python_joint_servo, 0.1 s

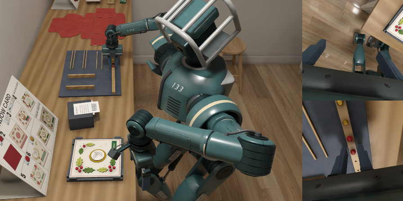R joints 95 117 -111 92 -93 74 -100, 184 -648 36, 0 0 -100, -97 23 0, 23. L joints -18 124 33 129 -58 79 -129, 323 263 259, 0 0 -100, 0 -100 0, 110. Torso joints 372. Base. Camera 527 853 1084, -28 -71 -65, -94 33 4
right.servo_j([1.650, 2.033, -1.933, 1.609, -1.619, 1.285, -1.748])
right.gripper.move(0.023)
left.servo_j([-0.312, 2.160, 0.580, 2.245, -1.008, 1.377, -2.260])
left.gripper.move(0.110)
torso.move(0.372)
base.move(0.000, 0.000, 0.000)

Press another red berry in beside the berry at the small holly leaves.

right.servo_j([1.649, 2.033, -1.933, 1.609, -1.619, 1.285, -1.740])
right.gripper.move(0.000)
